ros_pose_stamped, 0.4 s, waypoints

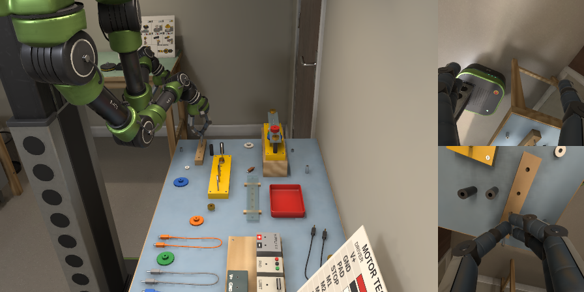R 281 363 100, 0 0 -100, -91 -42 0, 0, tips 0 -8 145, 12 6 146, -12 8 147. L 80 642 115, -1 -1 -100, 94 33 -1, 126, tips 0 75 145, 12 -74 147, -12 -74 147. Base. Camera 499 -1005 851, -9 85 -51, 100 7 -5
right_pose: {position: {x: 0.2809, y: 0.3628, z: 0.0996}, orientation: {x: -0.843, y: 0.539, z: -0.001, w: 0.000}}
right_gripper: {position: 0.0000}
right_thumb: {thumb_x: 0.0000, thumb_y: -0.0079, thumb_z: 0.1454}
right_index: {index_x: 0.0115, index_y: 0.0056, index_z: 0.1456}
right_middle: {middle_x: -0.0115, middle_y: 0.0078, middle_z: 0.1471}
left_pose: {position: {x: 0.0801, y: 0.6417, z: 0.1150}, orientation: {x: -0.577, y: -0.817, z: 0.004, w: 0.001}}
left_gripper: {position: 0.1261}
left_thumb: {thumb_x: 0.0000, thumb_y: 0.0752, thumb_z: 0.1454}
left_index: {index_x: 0.0115, index_y: -0.0741, index_z: 0.1465}
left_middle: {middle_x: -0.0115, middle_y: -0.0741, middle_z: 0.1465}
base: {forward: 0.0000, left: 0.0000, turn_left: 0.000}

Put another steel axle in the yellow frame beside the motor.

right_pose: {position: {x: 0.2815, y: 0.3636, z: 0.1060}, orientation: {x: -0.843, y: 0.539, z: -0.001, w: 0.000}}
right_thumb: {thumb_x: 0.0000, thumb_y: -0.0058, thumb_z: 0.1446}
right_index: {index_x: 0.0115, index_y: 0.0050, index_z: 0.1458}
right_middle: {middle_x: -0.0115, middle_y: 0.0037, middle_z: 0.1456}
left_pose: {position: {x: 0.0804, y: 0.6417, z: 0.1149}, orientation: {x: -0.577, y: -0.817, z: 0.003, w: 0.001}}
